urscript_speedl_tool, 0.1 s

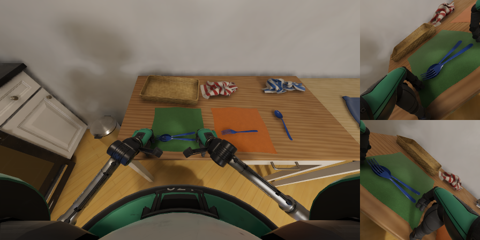R 93 532 240, -5 100 6, -10 -7 99, 53, tips 8 -8 124, 21 62 127, 4 60 126, -10 41 61, -22 40 56. L -137 535 242, 5 100 7, -11 7 -99, 52, tips 8 8 124, 21 -59 128, 4 -59 125, -10 -41 62, -21 -40 56. Base. Head 0 52. Camera 1376, 0 82 58, 100 0 0

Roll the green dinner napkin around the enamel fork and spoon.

speedl(in_tool([0.001, -0.001, 0.023, 0.00, 0.00, 0.00]), a=5) # right
rq_move(114) # right
set_thumb([0.000, 0.000, 0.000]) # right
set_index([0.000, 0.000, 0.000]) # right
set_middle([0.000, 0.000, 0.000]) # right
set_ring([0.000, 0.000, 0.000]) # right
set_little([0.000, 0.000, 0.000]) # right
speedl(in_tool([-0.001, 0.000, 0.022, 0.00, 0.00, 0.00]), a=5) # left
rq_move(113) # left
set_thumb([0.000, 0.000, 0.000]) # left
set_index([-0.001, -0.030, 0.002]) # left
set_middle([0.000, 0.000, 0.000]) # left
set_ring([0.000, 0.000, 0.000]) # left
set_little([0.000, 0.000, 0.000]) # left
set_base([0.000, 0.000, 0.00])
set_head([0.00, 0.00])
